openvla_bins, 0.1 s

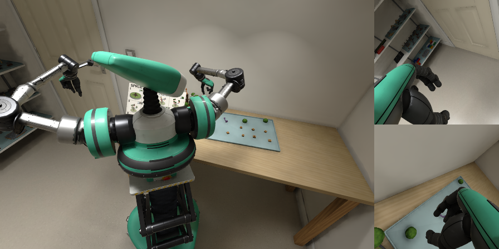R 146 -237 1302, -3 75 66, 98 -9 15, 16, tips 15 25 124, 15 69 125, 6 43 74, -10 40 66, -21 39 59. L -615 -182 987, -3 77 63, 75 44 -50, 45, tips 15 -16 124, 24 -76 125, 6 -77 125, -10 -40 66, -21 -39 59. Base. Camera 835, 3 -77 -63

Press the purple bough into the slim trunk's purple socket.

147 138 126 127 145 142 42 128 128 128 128 128 128 128 128 128 128 128 128 128 128 128 128 128 128 128 128 128 121 128 128 128 128 128 128 128 128 128 128 128 128 128 128 128 128 128 128
